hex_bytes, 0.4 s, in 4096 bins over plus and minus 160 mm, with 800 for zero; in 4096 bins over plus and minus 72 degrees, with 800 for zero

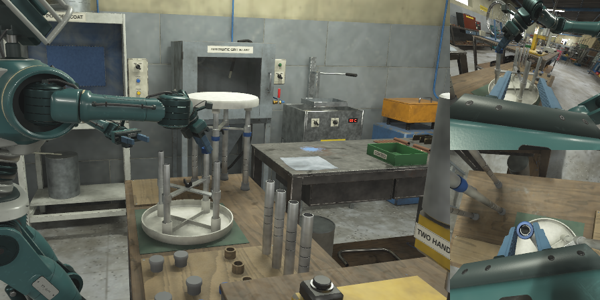R -62 354 1412, 42 85 32, 61 0 -80, 34. L -323 358 1513, 68 0 -73, -73 0 -68, 56. Base. Camera 607, 1 25 97, 100 -2 0

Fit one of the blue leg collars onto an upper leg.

7877FA8BD800800800FEF8008008008008008007E9800800800
